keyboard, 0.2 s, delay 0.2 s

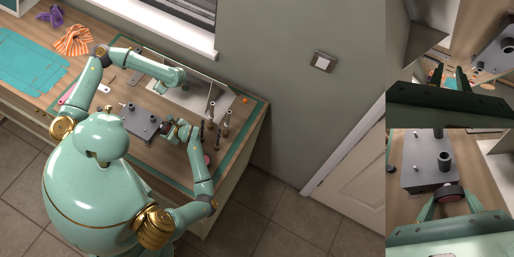R -111 1396 768, -51 70 50, 51 -21 83, 67. L -148 1259 924, -39 80 45, -51 21 -83, 30. Base. Camera 2248, 0 88 48, 100 0 0

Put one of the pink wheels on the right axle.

R> a1 f1 w1 x10
